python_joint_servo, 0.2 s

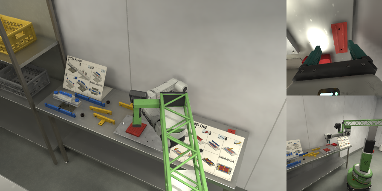R joints -30 80 90 80 -80 -88 65, 851 -118 76, -1 0 -100, 91 -42 -1, 88. Torso joints 462. Base. Camera -596 148 1475, 76 1 -65, 0 -100 -1
arm.servo_j([-0.529, 1.397, 1.578, 1.404, -1.404, -1.542, 1.129])
arm.gripper.move(0.088)
torso.move(0.462)
base.move(0.000, 0.000, 0.000)

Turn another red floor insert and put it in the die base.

arm.servo_j([-0.495, 1.378, 1.604, 1.350, -1.390, -1.499, 1.172])
